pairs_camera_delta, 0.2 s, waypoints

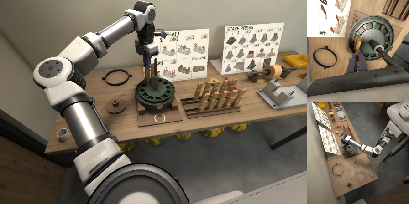R -30 -180 644, 1 64 76, 64 59 -50, 7. Base. Camera 1417, 0 -65 -76

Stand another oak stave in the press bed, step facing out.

position x=+0 y=+1 z=+1 grip=+11
